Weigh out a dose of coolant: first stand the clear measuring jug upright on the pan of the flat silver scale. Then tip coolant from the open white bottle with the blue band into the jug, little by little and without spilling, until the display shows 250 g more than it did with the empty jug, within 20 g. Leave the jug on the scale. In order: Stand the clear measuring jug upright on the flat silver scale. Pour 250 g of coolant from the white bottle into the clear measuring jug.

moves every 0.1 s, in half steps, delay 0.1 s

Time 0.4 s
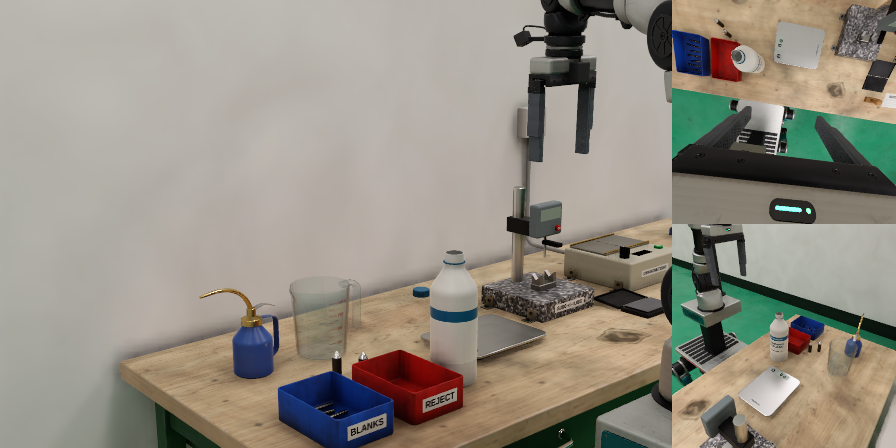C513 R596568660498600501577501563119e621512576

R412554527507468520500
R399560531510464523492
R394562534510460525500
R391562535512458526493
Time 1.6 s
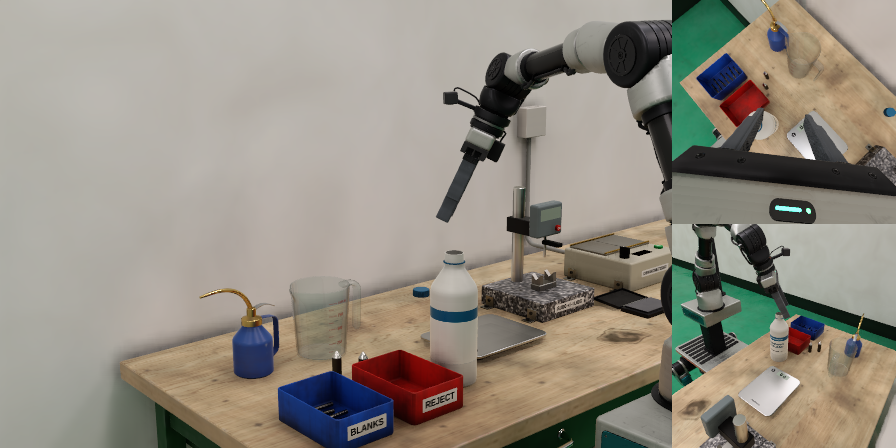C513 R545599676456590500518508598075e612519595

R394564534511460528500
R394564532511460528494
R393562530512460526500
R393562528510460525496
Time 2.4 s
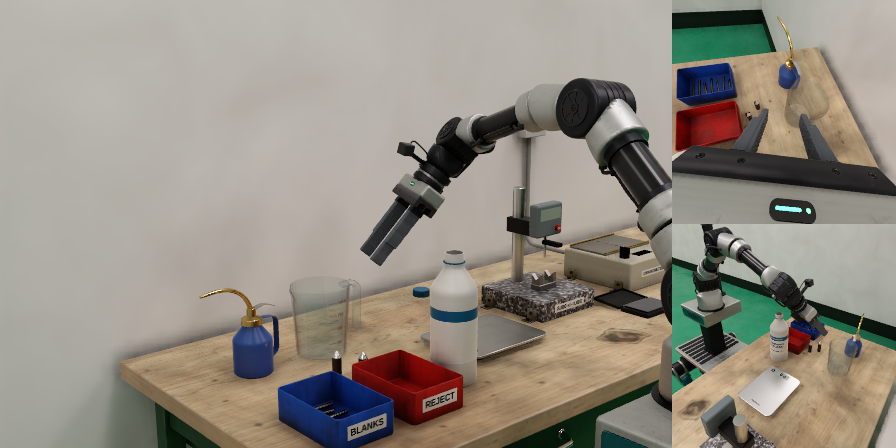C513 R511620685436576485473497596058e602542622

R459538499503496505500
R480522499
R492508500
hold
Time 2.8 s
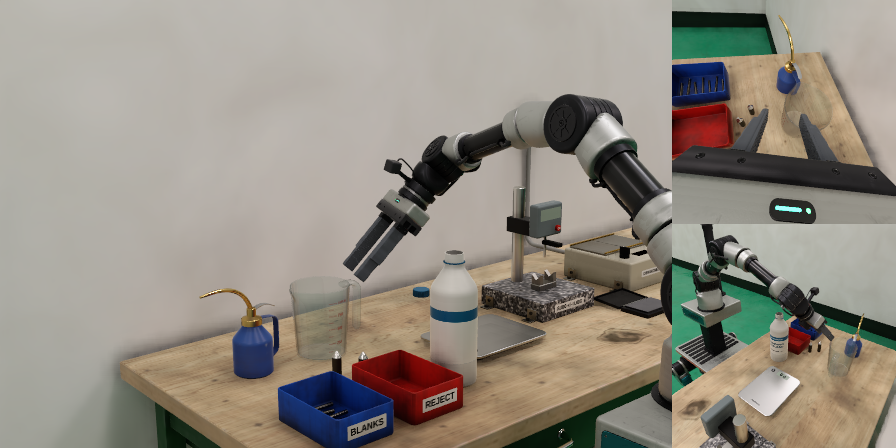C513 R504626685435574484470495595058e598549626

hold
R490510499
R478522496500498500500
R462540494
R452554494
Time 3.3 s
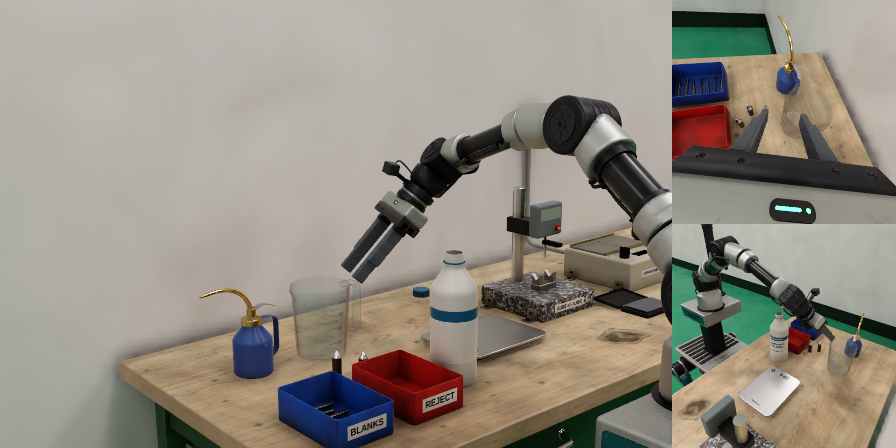C513 R503628685435574484470494595058e597550627

R446560492
R447560490
R453552492
R463542492
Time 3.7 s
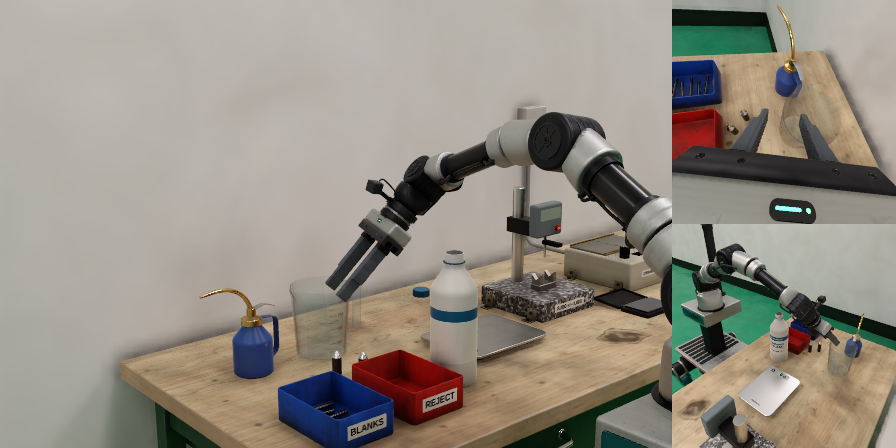C513 R495637684435574483469495595058e591558629

R472528495
R483520495
R490510497
R496506499500498500500
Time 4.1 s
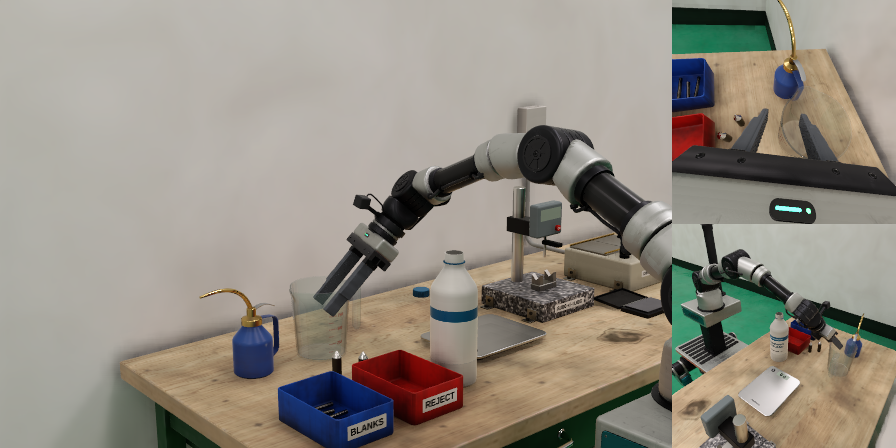C513 R489643683435574483469494595058e588562629

hold
R500500500500500500460
R500500500500500500460
R500500500500500500460
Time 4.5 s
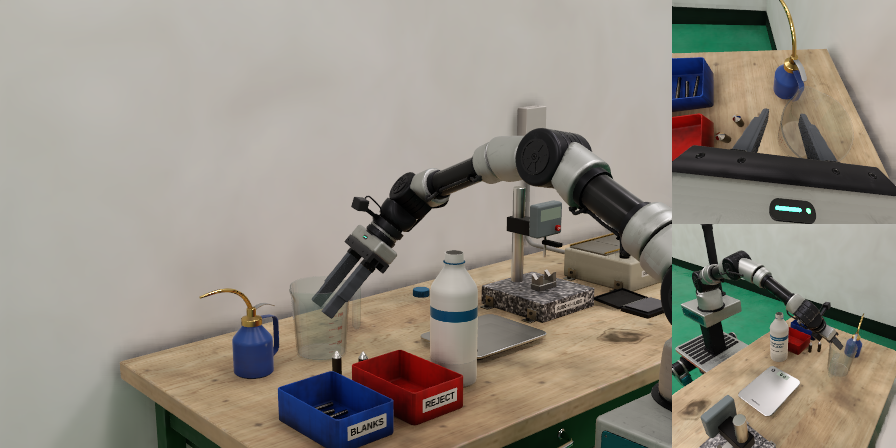C513 R489644682435574483469494595046e587563630

R500500500500500500476
hold
hold
hold
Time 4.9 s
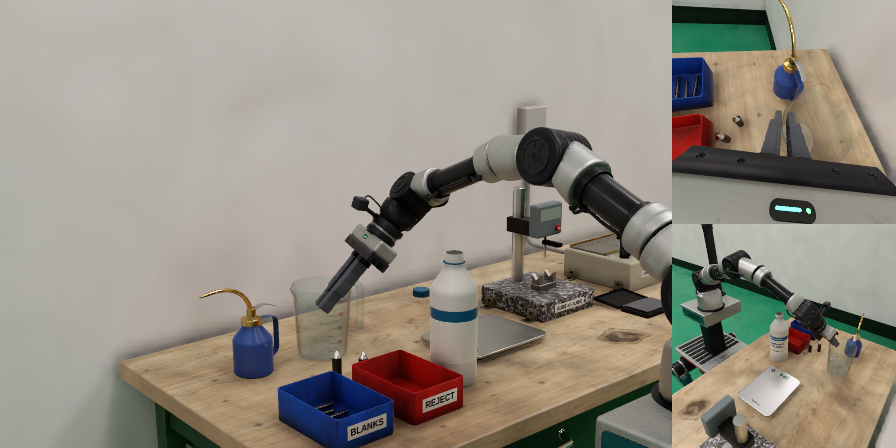C513 R489643683435574483469494595010e587563629

hold
R502490501
R504478499
R508458502
R510444503
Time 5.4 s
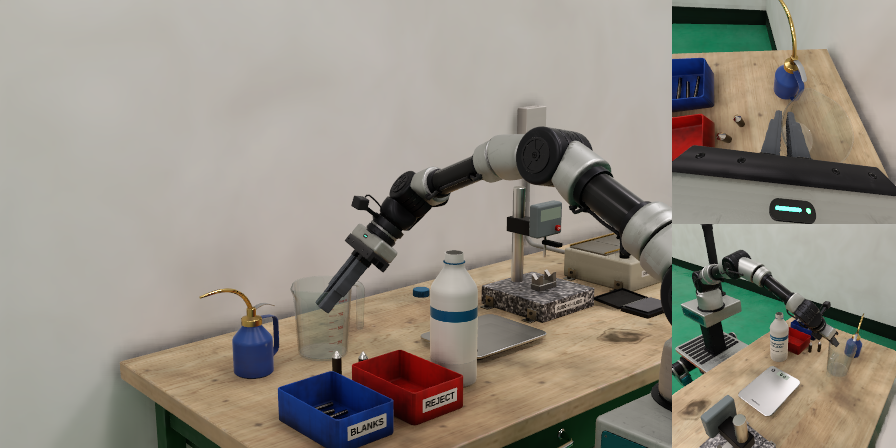C513 R489642682435574483469495595009e588562629

R509444504
R508454502
R506472502
hold
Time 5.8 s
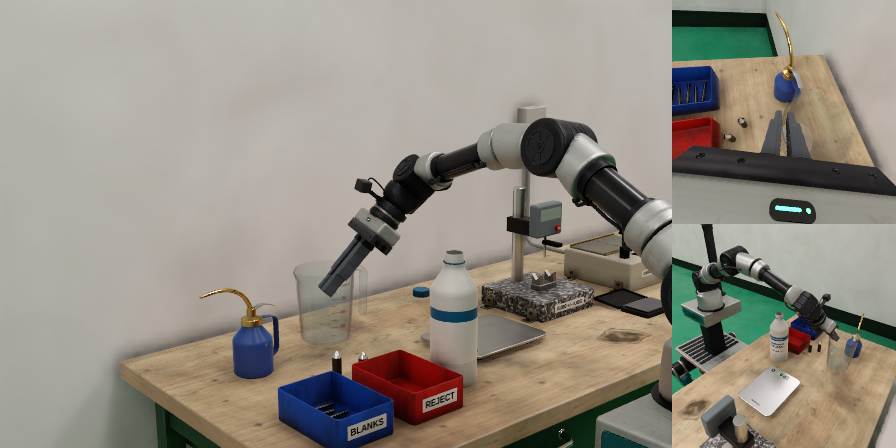C513 R490634683435574483469495595009e589559628

hold
R500498500
hold
hold
R517500505
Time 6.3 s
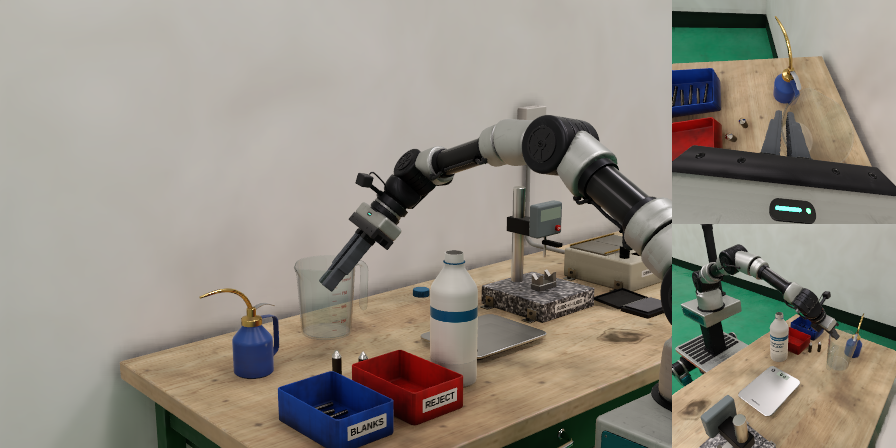C513 R491632683435574483469495595009e589558628

R539498508
R571498515
R595494517e552460499
R613496519
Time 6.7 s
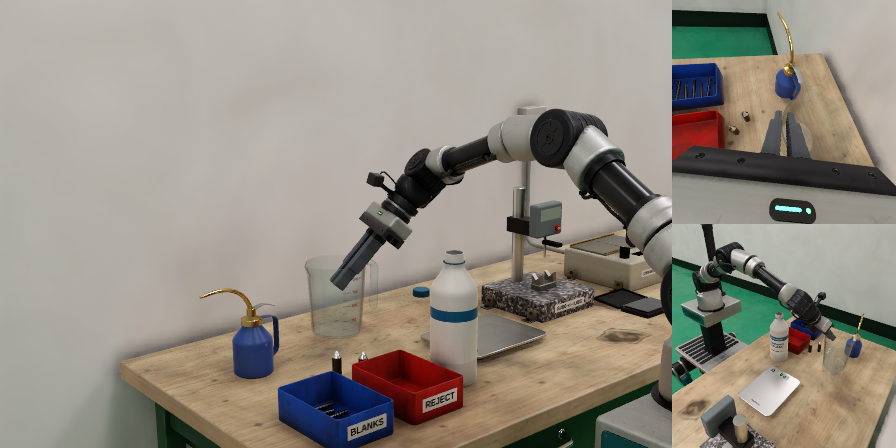C513 R498632684435574483469494595009e593555628

R624496522
R630496524
R634494525500500500500
R634494525
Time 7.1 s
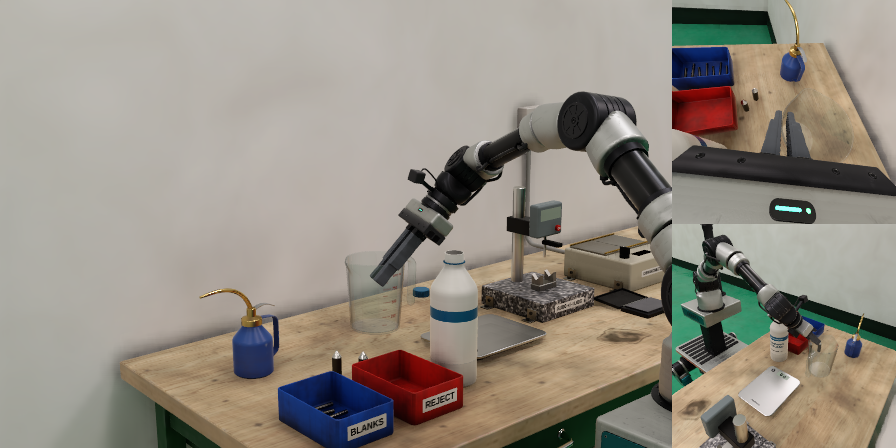C513 R519631688435574483469494595009e604549628

R636496526
R636498526
R636498526
R638498526
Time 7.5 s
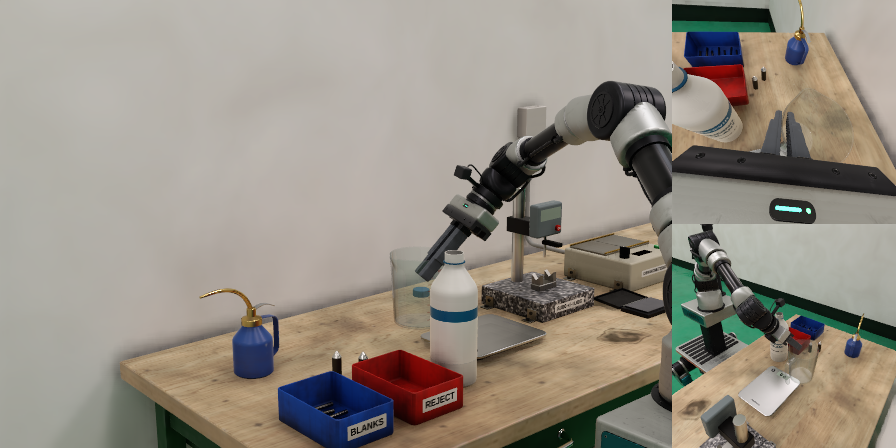C513 R541631692435574483469494595009e616545628

R638496526
R630500524500502500500
R619504521
R597516517e535508507
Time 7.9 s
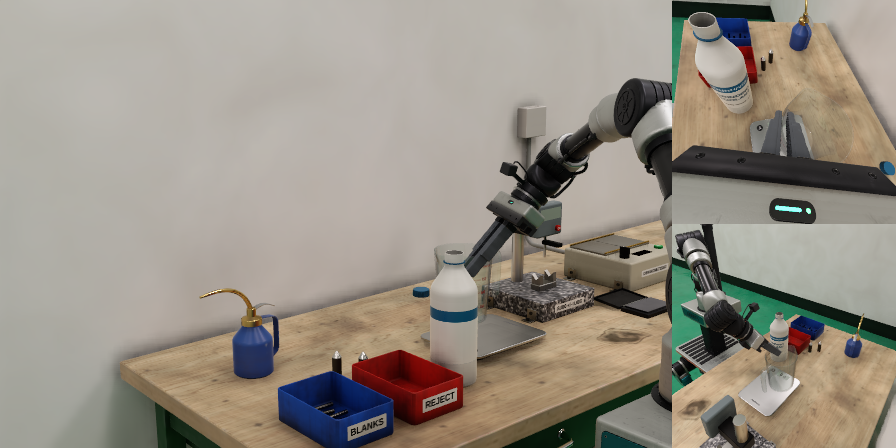C513 R564631696434574484470494595009e626544629

R575526514
R547534508
R526536505
R512530501
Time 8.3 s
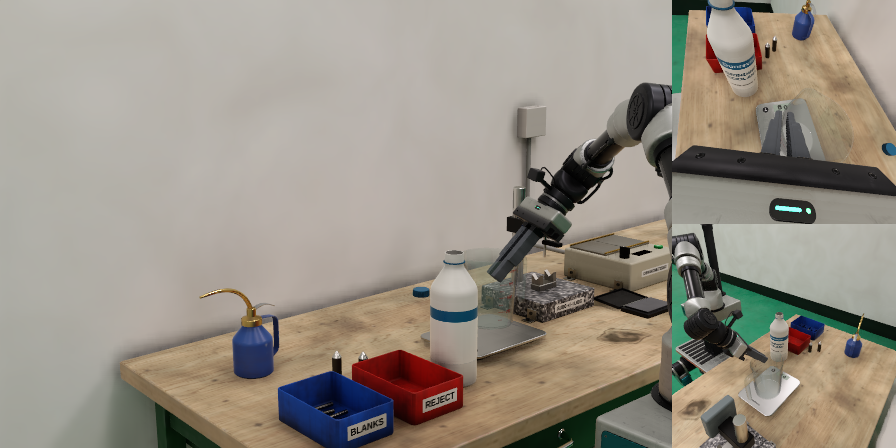C513 R576635698434574484470495595009e632546630

R502524501
R500512500
hold
hold
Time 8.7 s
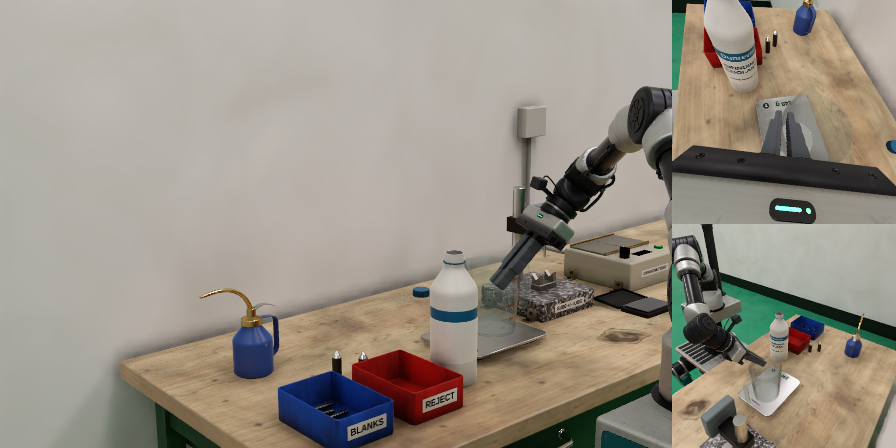C513 R577638698435574484470494595009e632547631

hold
R500502500500500500540
R500502500500500500540
R500502500500500500538
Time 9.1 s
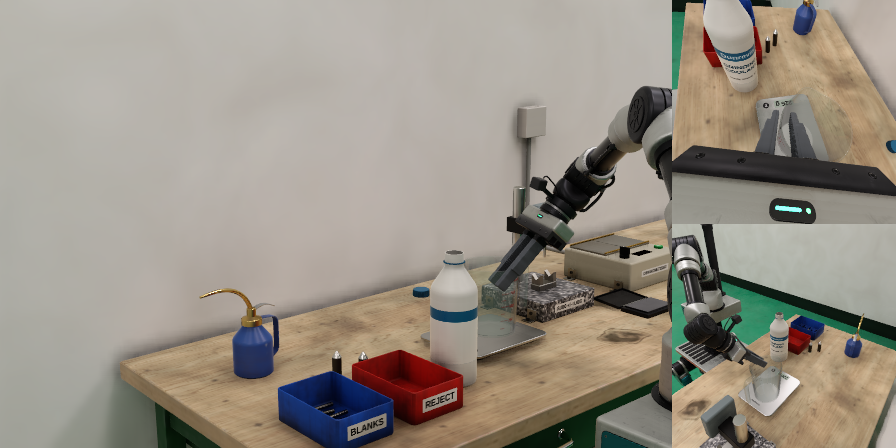C513 R577639698435574484470494595031e632547631

hold
hold
hold
hold
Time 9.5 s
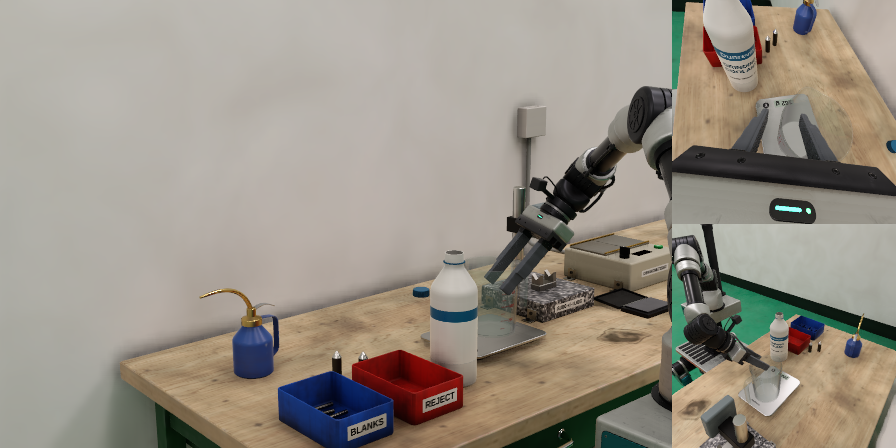C513 R577639698435574484470494595058e632547631

hold
R512486503
R525472507500500500504
R545452510
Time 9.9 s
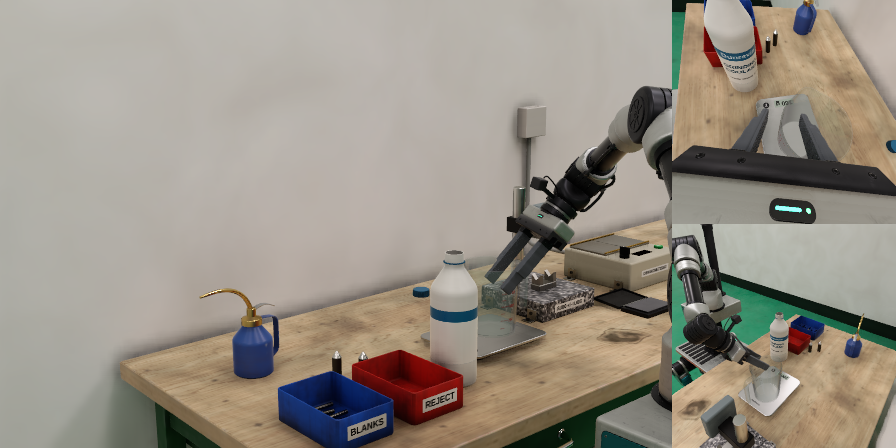C513 R577638699435574484470494595058e632547631

R554438508499500502514
R550432497498502506500
R539436477495504511528
R514448446492506521500
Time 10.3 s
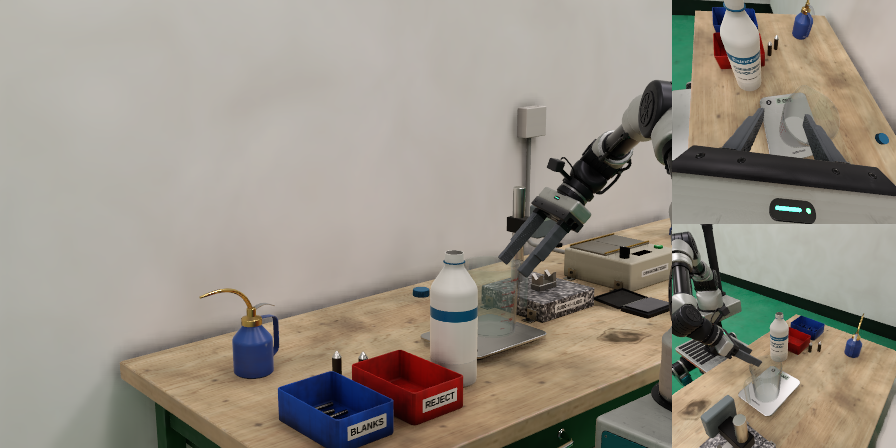C513 R585628699433573484471494596083e636545629

R492462419490508528528
R473482400489510532500
R462502393487510534507
R458528392487510534500
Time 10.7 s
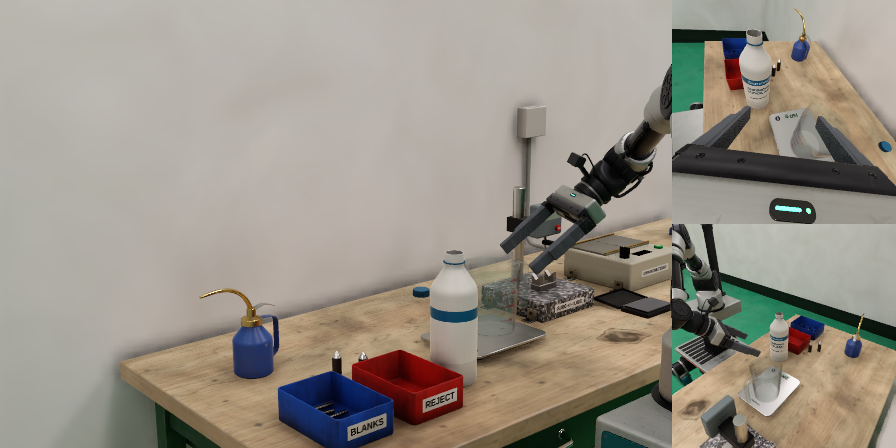C513 R584622686422561485477495597128e641537621

R457548396487510532500
R457560404490510530500
R455564412490508528500e525522517
R451562425492508523500
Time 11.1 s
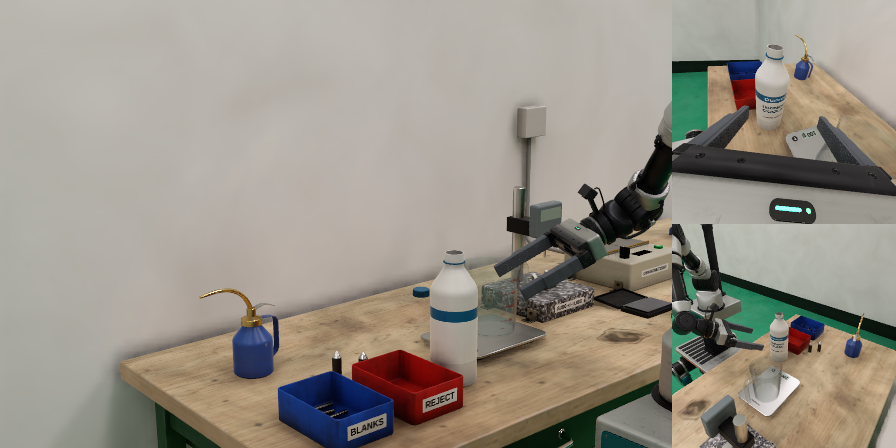C513 R577630669411544487484497599128e647535618

R448556439493506517500
R450544456495504511500
R456532472
R471518486
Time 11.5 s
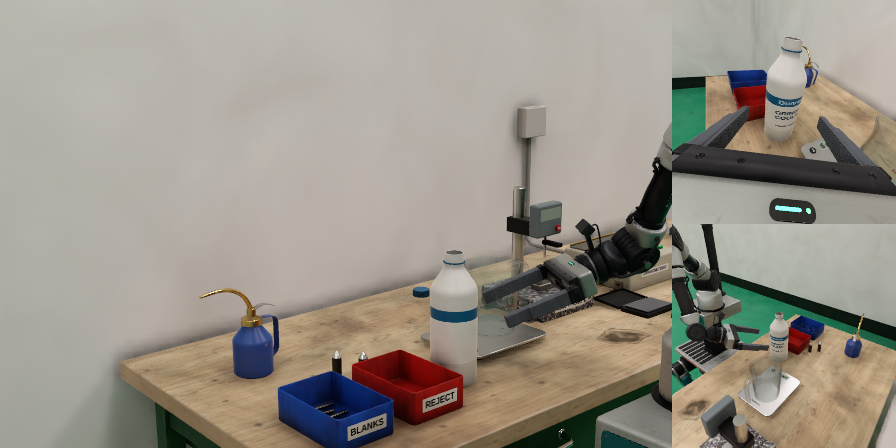C513 R569639659407535488487499599128e649540622

R485508494
hold
hold
hold
R486504498
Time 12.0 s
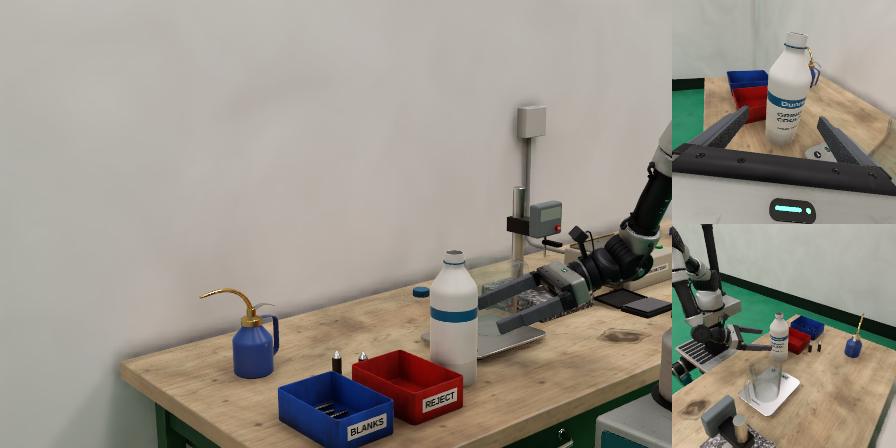C513 R566641658407534488487499599128e649541624

R469510498
R448520494
R432528492
R422532490
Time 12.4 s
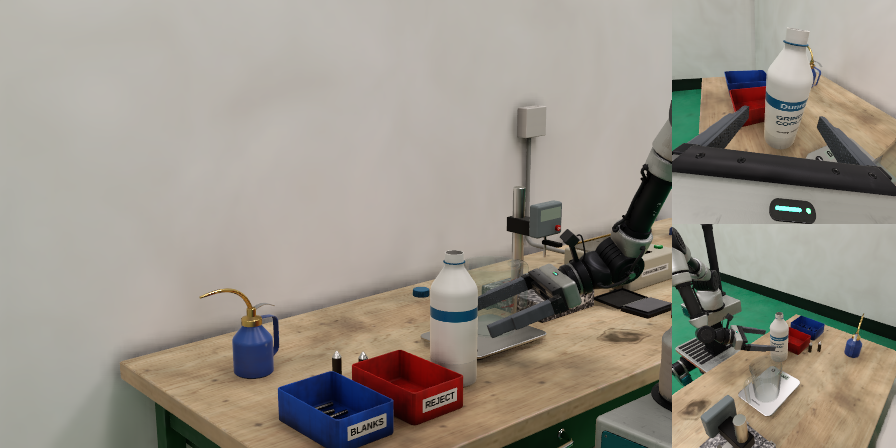C513 R560643658407534488487500599128e647542625

R422532490
R432526492
R444522493
R460514496
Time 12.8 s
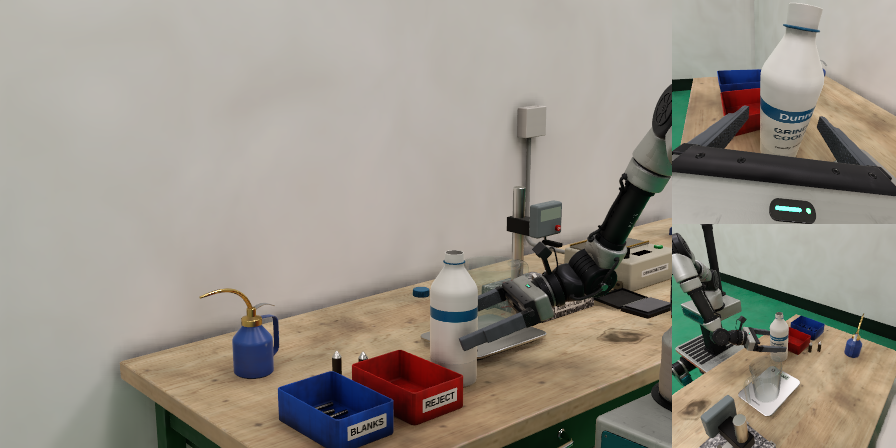C513 R548648656407534488487500599128e643547630

R472510495
R484506498
hold
hold
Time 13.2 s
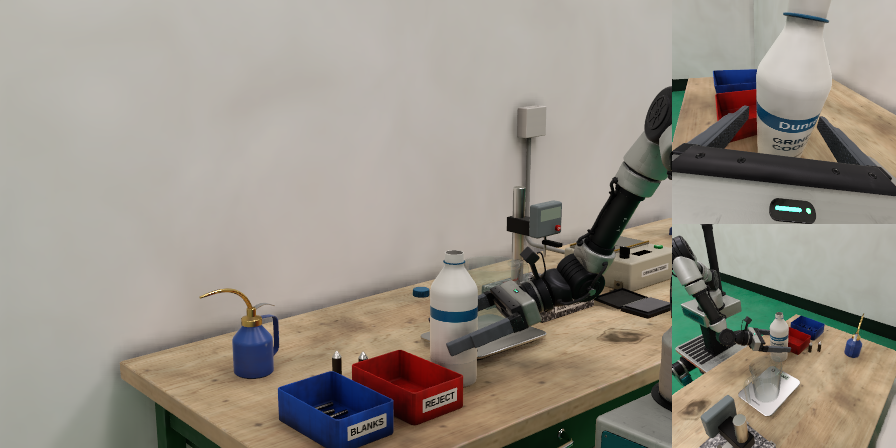C513 R543649655407534488487500599128e640549632

R500500500500500500460
R500500500500500500460
R500500500500500500460
R500500500500500500460
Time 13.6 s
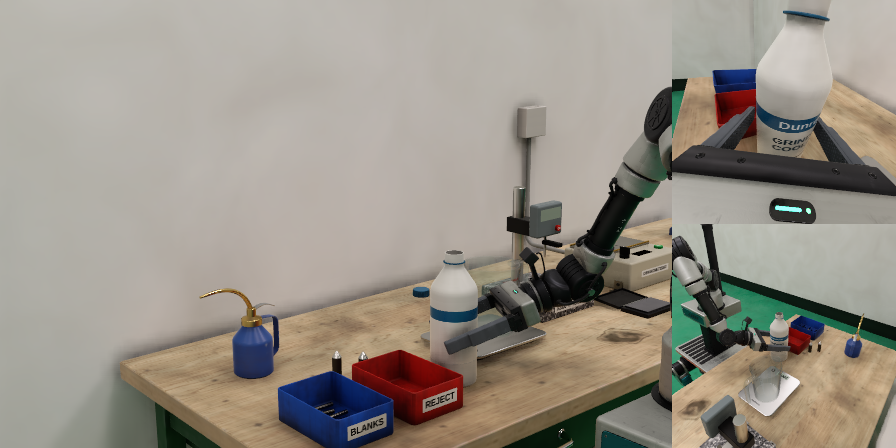C513 R543649655407534488487500599096e640549632

R500500500500500500460
R500500500500500500460
R501500498500500500490
R501500498500500500490
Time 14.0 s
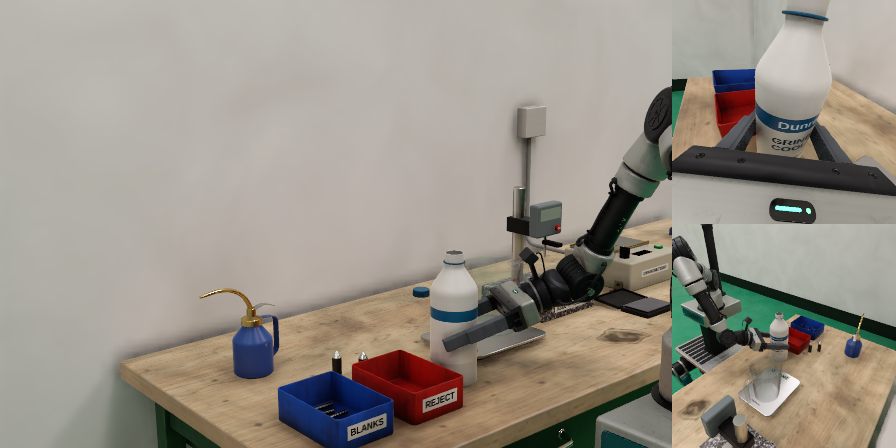C513 R543649656407534488487500599084e640549632

R501500498500500500490
hold
hold
hold
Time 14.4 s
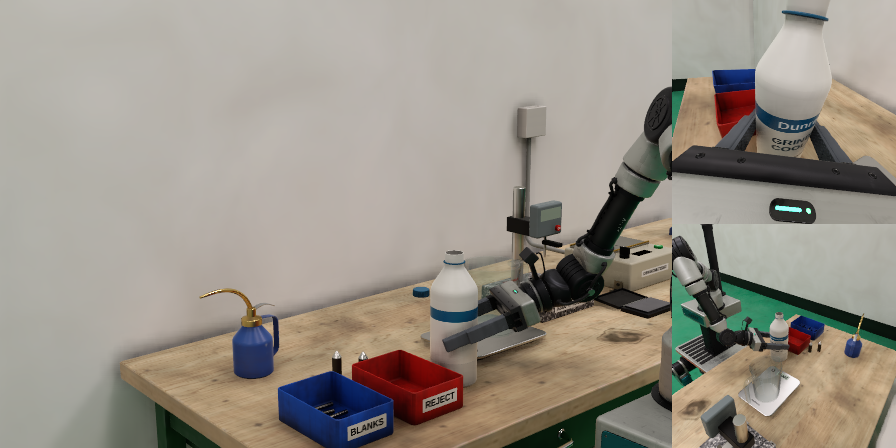C513 R543649656407534488487500599084e640549632

hold
R500488500
R500474500
R500454500
R500440500
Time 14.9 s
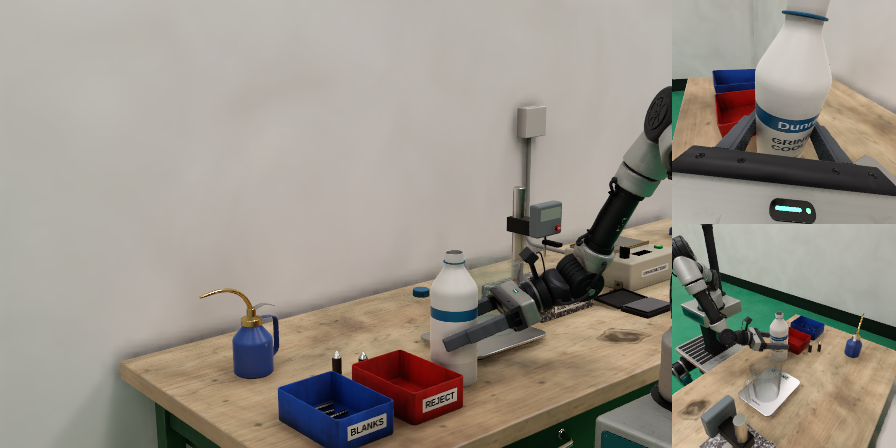C513 R543649656407534488487500599084e640548631

R502440501
R500450500
R500466500
hold
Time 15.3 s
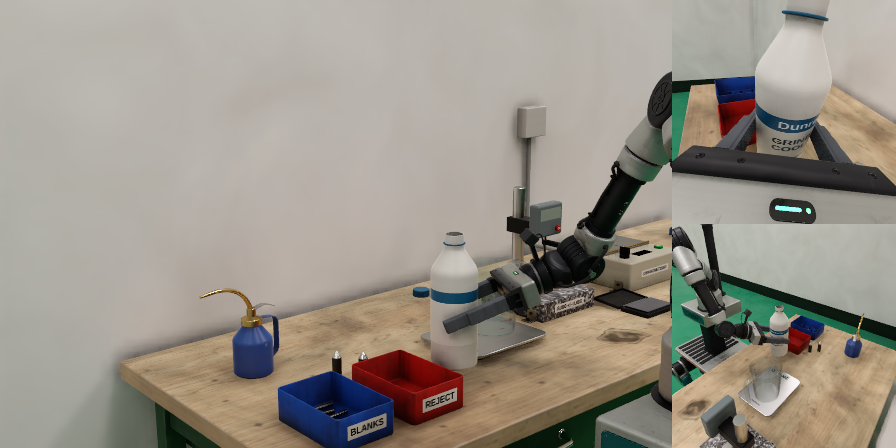C513 R543640656407535488487500599084e640542626

hold
hold
R500494508497506503500
R502490517493512504500
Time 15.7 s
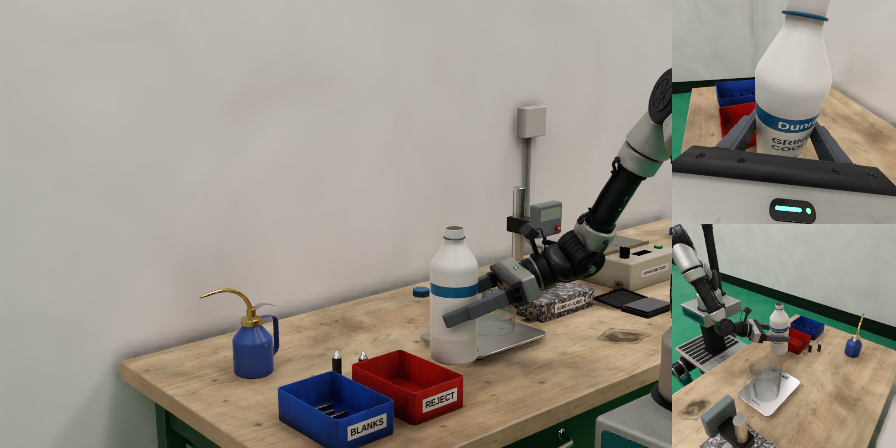C513 R543638656407534488487500599084e640541625

R502486532486520507500
R501482542481526508500
R501480550477534508500
R502478554475538510500
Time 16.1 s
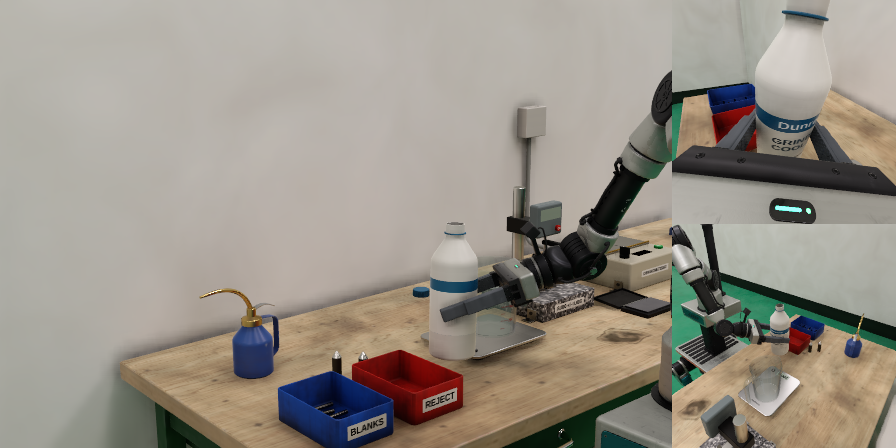C513 R543637660405531495497506600084e641541626

R504476555474540512500
R504476557474540512500
R505476559474540512500
R504476557474540512500
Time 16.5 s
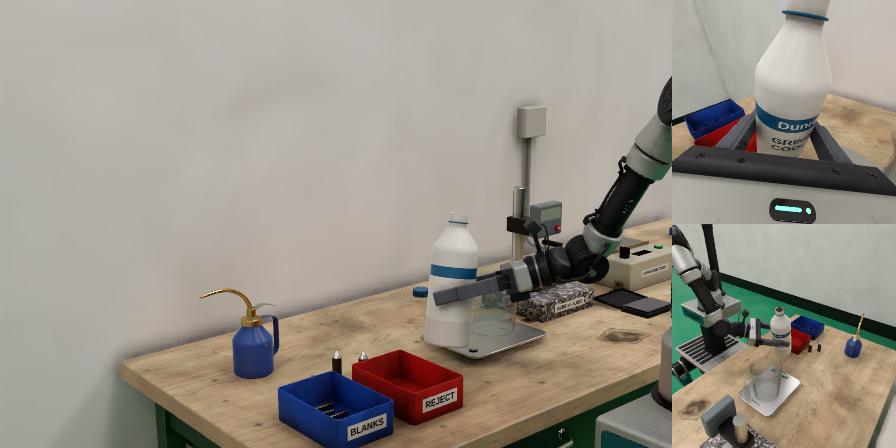C513 R543633669404526513518521596084e644541625

R504478557474540512500
R506478557472540511500
R507478558472538511500
R508478556472538511500
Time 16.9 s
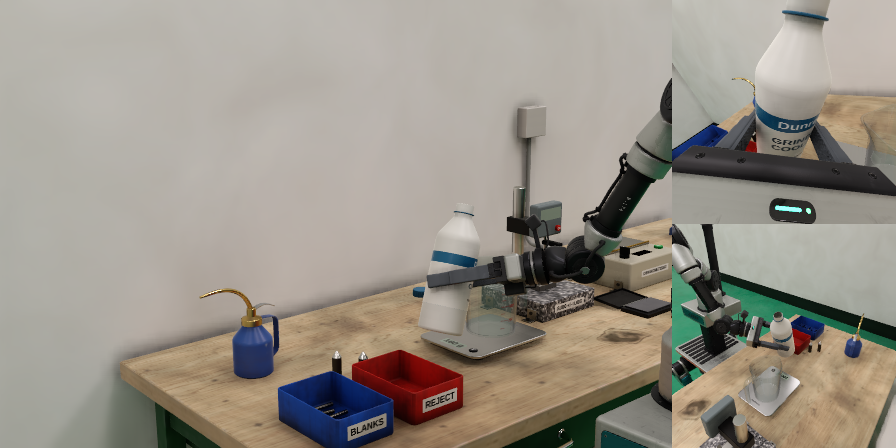C513 R544630679408523531538537585084e644540624

R508478556474540512500
R509478554474540512500
R505482551474538514500
R502484546473534516500
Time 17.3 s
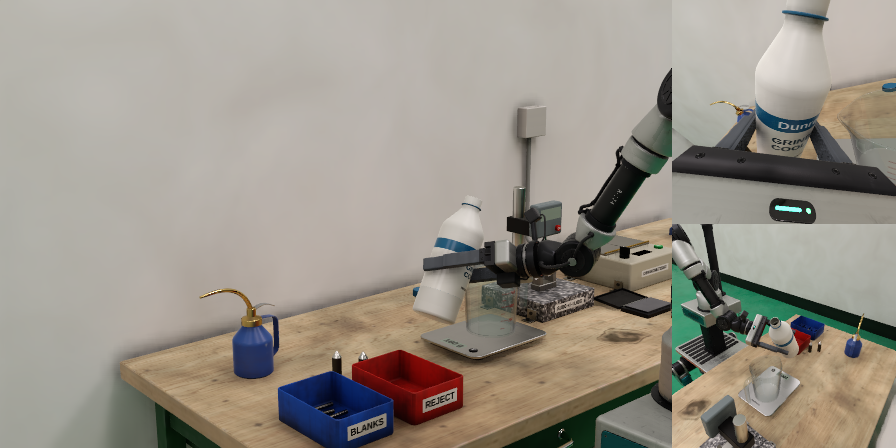C513 R545627689416523548553552567084e642538622

R495486534472528520500
R489490520471520523500e500508506
R482494504470512527500e512520516
R479498492471506532500e521530524
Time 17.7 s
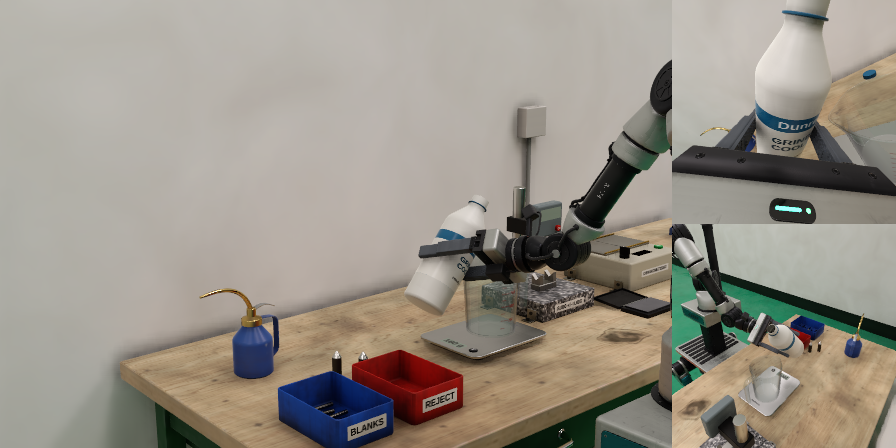C513 R544626695423524559557567547084e639537622

R477496486472504534500e524534527
R476496481475502533500
R481492485475500531500
R485486486478498529500
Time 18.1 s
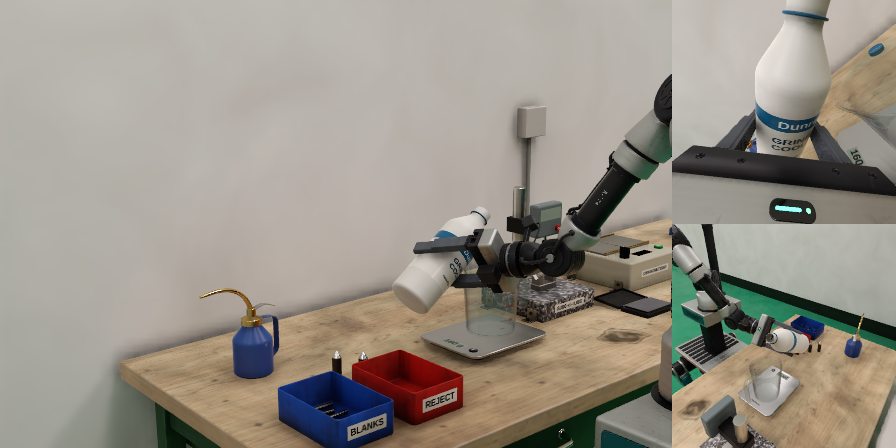C513 R541626694421519558544583533084e643542626

R489484489480500528500
R490484491483500525500
R490484491484500521500
R493486494487500519500e520522509
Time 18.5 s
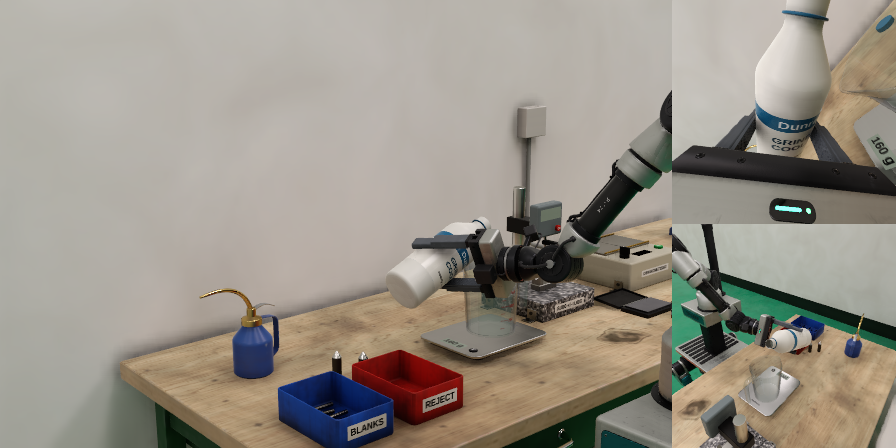C513 R538624692418513556530593522084e646546629

R497488495490500514500
R499490498493500511500
R499492498496500507500
hold
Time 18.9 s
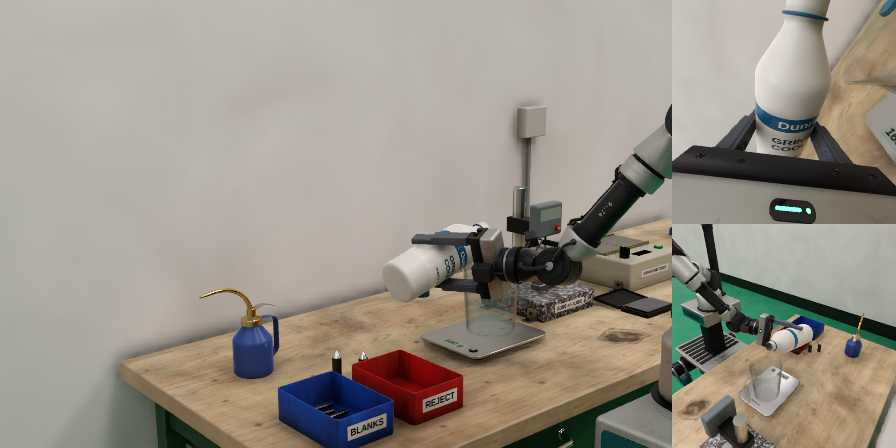C513 R537623691417509555521596516084e649549630

R501496498
hold
hold
hold
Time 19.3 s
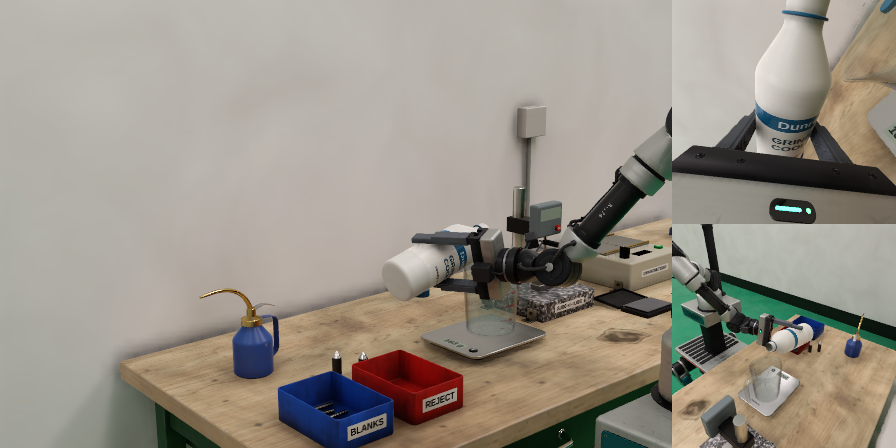C513 R537622691417508555520597515084e649550630

hold
hold
hold
R500494500498500501500
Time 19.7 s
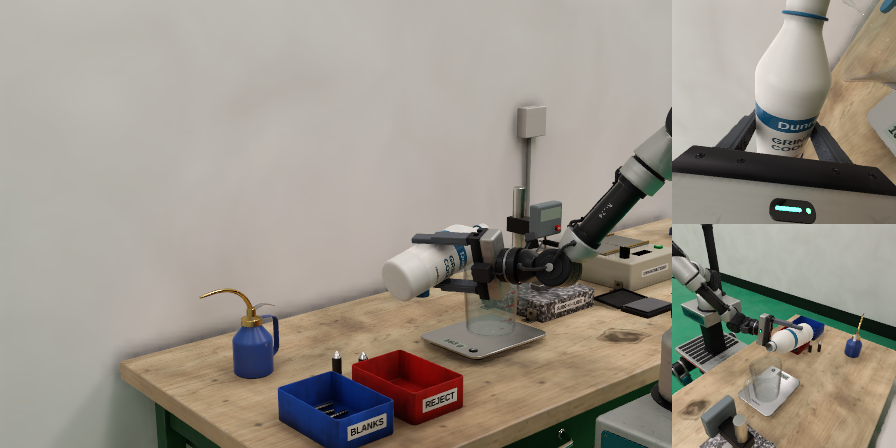C513 R537622691417508555520597515084e649550630

R501494498497500503500
hold
hold
hold
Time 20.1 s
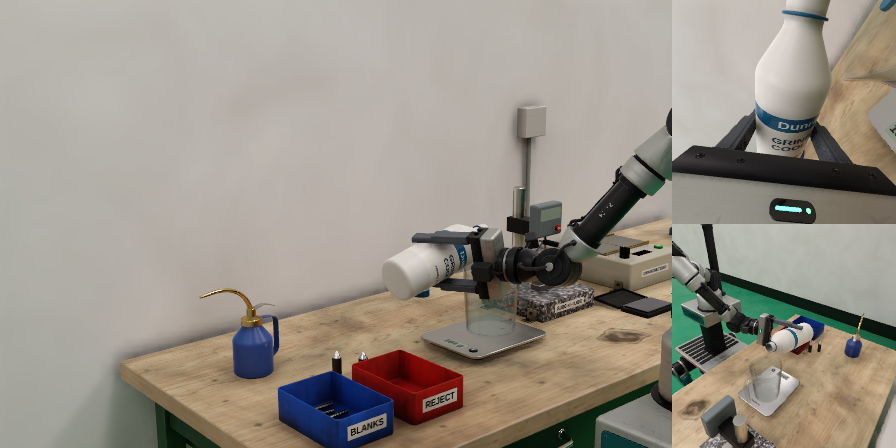C513 R537622691417508555519597514084e650550630

hold
hold
R500494500497500503500
R500492500497500505500
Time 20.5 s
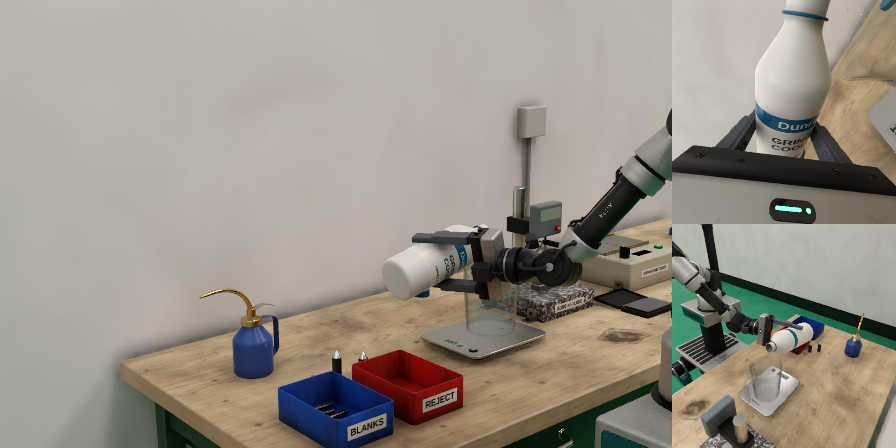C513 R537622691417508555518597514084e650550630

R500492500497500505500
hold
hold
hold
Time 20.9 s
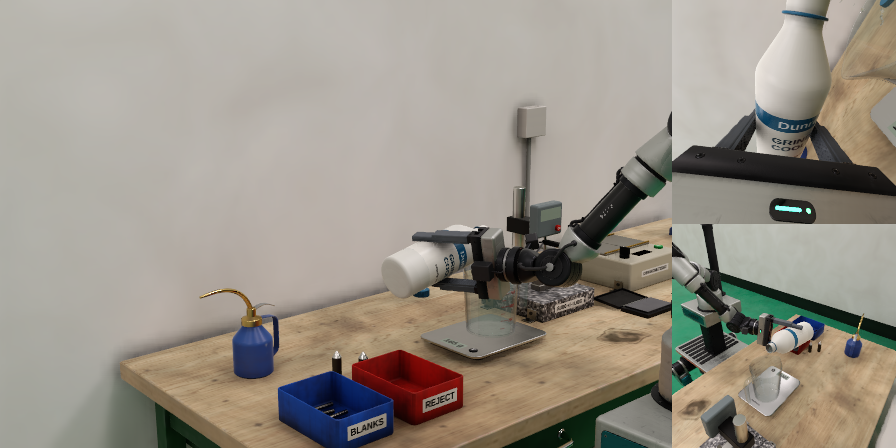C513 R537622691417507555516598512084e650551630

hold
hold
R501492498497500503500
R501490498496500507500
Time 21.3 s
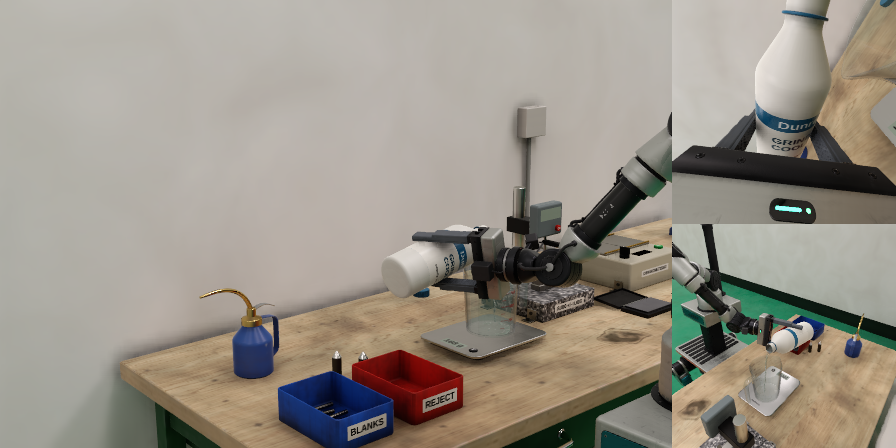C513 R537622691417507555516598512084e650551630

hold
hold
hold
hold
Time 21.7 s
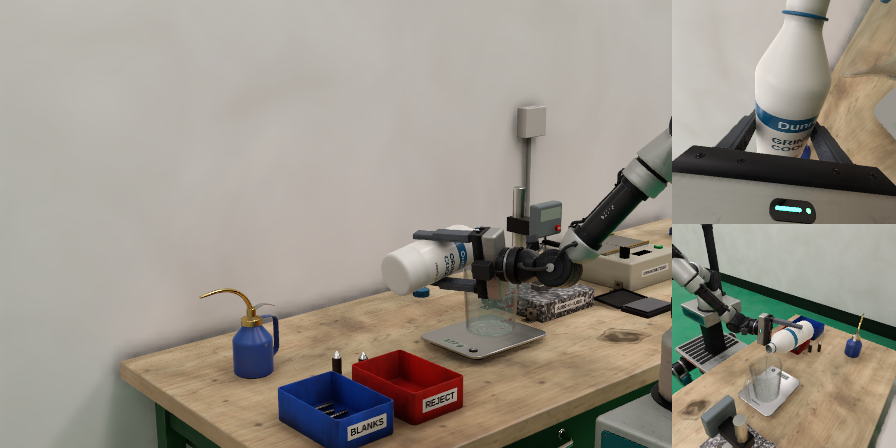C513 R537621691417505555513599510084e651551631

hold
hold
hold
R500494500497500503500
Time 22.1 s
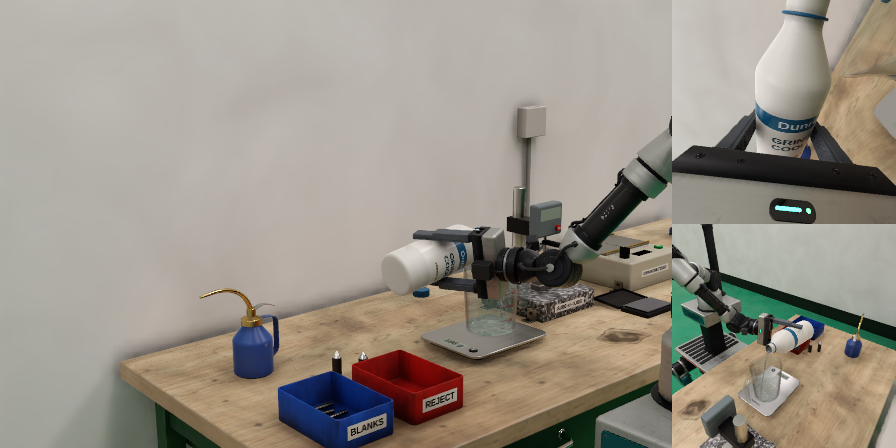C513 R537621691417505555513599510084e651551631

R501492498
R501492498497500503500
hold
hold
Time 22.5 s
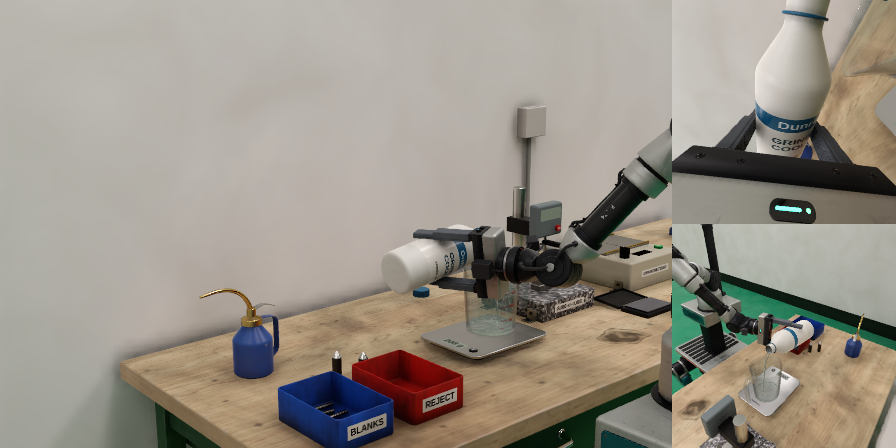C513 R537620691417505555512599509084e651551631

hold
hold
R500496500
R500496500499500502500
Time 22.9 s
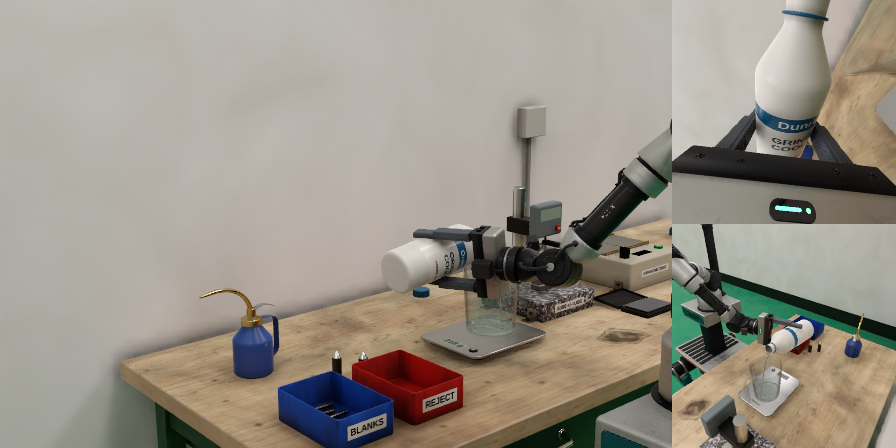C513 R537620691417505555511599508084e651551631

R500494500499500504500
hold
hold
hold
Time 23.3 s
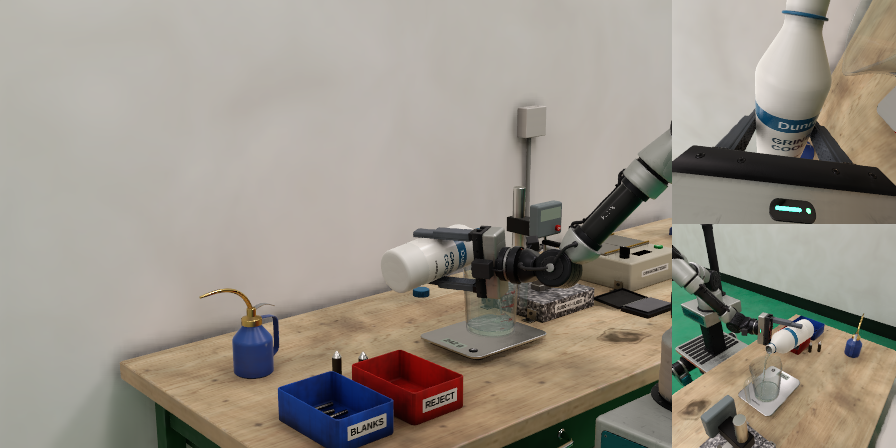C513 R537620691416504555510599508084e652552631

hold
hold
R500494500498500501500
R500494500497500503500
